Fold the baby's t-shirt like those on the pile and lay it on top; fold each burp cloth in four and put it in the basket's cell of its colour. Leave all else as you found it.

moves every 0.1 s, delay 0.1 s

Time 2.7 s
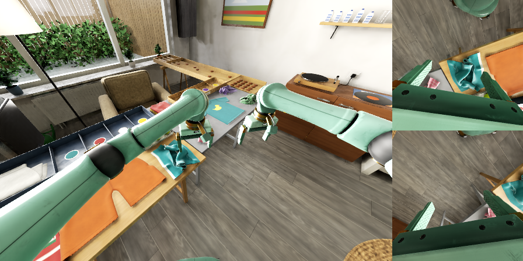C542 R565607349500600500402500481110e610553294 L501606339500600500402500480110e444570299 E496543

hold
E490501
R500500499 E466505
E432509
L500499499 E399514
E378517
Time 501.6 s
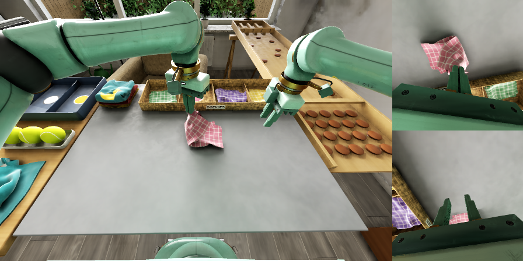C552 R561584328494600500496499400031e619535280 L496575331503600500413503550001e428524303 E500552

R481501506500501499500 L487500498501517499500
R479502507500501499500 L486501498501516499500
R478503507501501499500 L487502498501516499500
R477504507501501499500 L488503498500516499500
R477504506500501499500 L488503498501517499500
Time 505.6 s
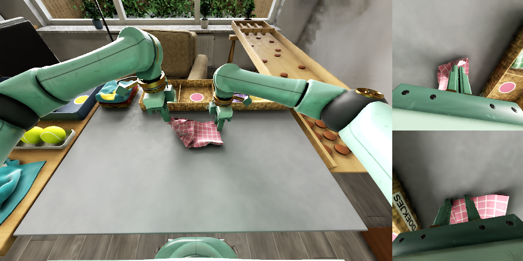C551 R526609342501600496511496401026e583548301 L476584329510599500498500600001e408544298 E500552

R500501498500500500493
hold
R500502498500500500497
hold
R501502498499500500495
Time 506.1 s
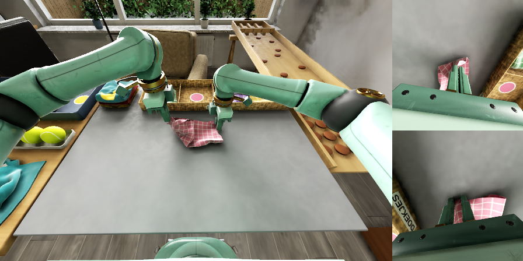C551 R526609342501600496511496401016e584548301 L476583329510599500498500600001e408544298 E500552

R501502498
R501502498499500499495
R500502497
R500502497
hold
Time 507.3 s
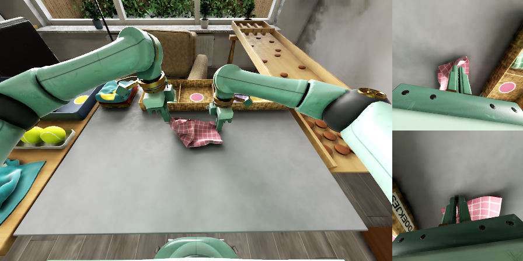C551 R526609341501600495511495401008e584548301 L476583329510599500498500600001e408544298 E500552

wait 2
R500501499
R500500499
hold
R500499499
hold
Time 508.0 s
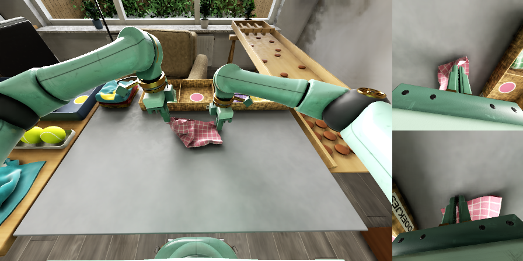C551 R526608341501600494511494401007e584548301 L476583329510599500498500600001e408544298 E500552

R500499499
hold
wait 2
R501495499501501501500
R500490498502502501500
R500488498503503501500
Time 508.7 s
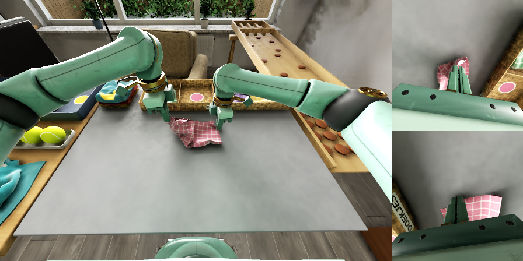C552 R526608340500600494510494401002e584547301 L476583329510599500498500600001e408544298 E500552

R499488498503503502500
R500489498503502502500 L500500499
R500489499502502502500
R500493499
hold
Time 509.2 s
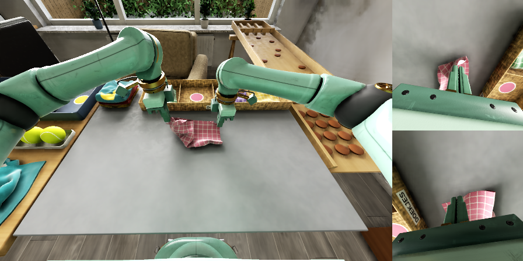C551 R526602340497600499506500400002e588544300 L476584329510599500498500600001e408544298 E500552

hold
hold
R500490500502500500500 L498495501501500500500
R499481500503501501500 L497490503503500500500
R499475500504501502500 L496487503504500500500
R499474501504502502500 L495486504503500500500
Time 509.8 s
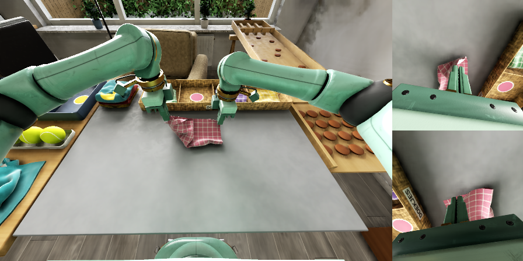C552 R526598340497600502505502400002e589542300 L476582329510599502498498600001e407543298 E500552

R499474501503502502500 L494485505503500500500
R498473501503501502500 L494485505504500500500
R497473501503501502500 L494483505504500500500
R497472501503501502500 L493482506504500500500
R496471501505501501500 L492480506504499501500
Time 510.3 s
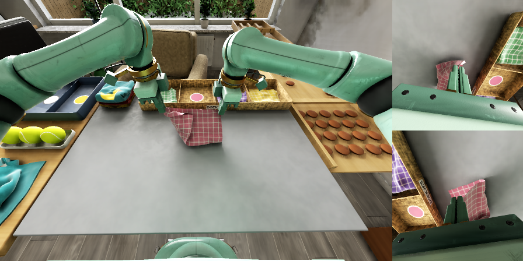C551 R525584340493599508502508400002e591535299 L473574332511599508498492600001e405539297 E500552

R496469502506501501500 L492478507506499501500
R495467502507501501500 L490476507507499500500
R495466503507501501500 L489474508507500500500
R494466504507501501500 L489472509507500500500
R495467504507502501500 L490472509507499500500
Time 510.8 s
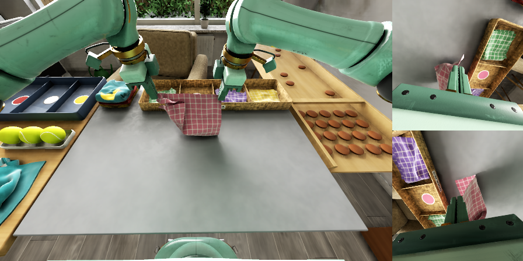C552 R523568342491598519500519402002e591526298 L468563336510598518497482598001e402532295 E500552

R495468504507502501500 L490473509507499500500
R495469504506501500500 L490475508507499500500e496494497
R496471504506501500500 L491476508507499500500
R496474505506501500500 L492478509506500500500
R497475506506500500500 L493478509505500501500
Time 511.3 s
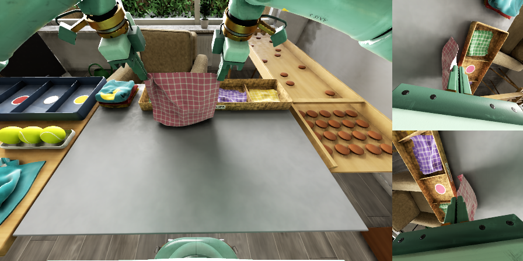C552 R520551344491595530497530405002e589516297 L463549341510595530495470595001e400527293 E500552

R497476506505500500500 L494480508505499500500
R498478507505501500500 L495481508505499500500
R498480508505501500500 L494481509506500500500
R498480509506500501500 L495481510506500500500
R498482508505500501500 L495483509505499500500
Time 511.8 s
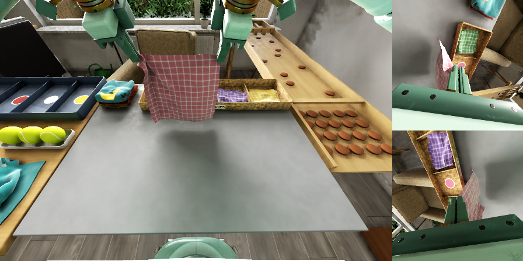C551 R519540348491592539496539408002e586511296 L460539346509592539495461592001e400523293 E500552

R499488505 L498489505
hold
R500499499501500500500 L500499499501500500500
hold
hold
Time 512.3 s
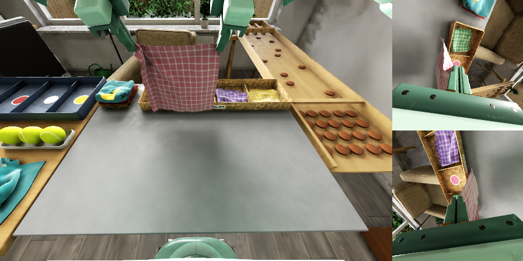C552 R518535350491590543496543410002e585509296 L458535348509590543494457590001e400521293 E500552

hold
hold
hold
hold
hold
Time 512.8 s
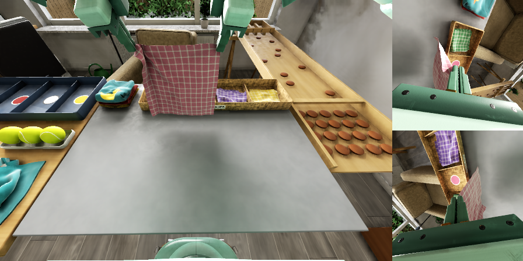C552 R518535350491590543496543410002e585509296 L458535348509590543494457590001e400522293 E500552

hold
hold
hold
hold
hold
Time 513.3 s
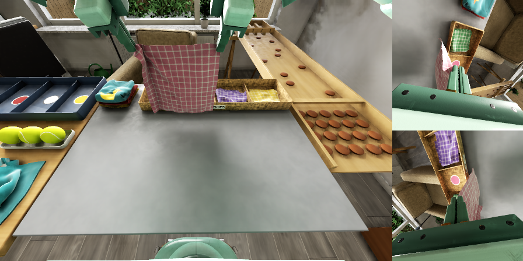C552 R518535350491590543496543410002e585509296 L458535348509590543494457590001e400522293 E500552

hold
hold
hold
hold
hold
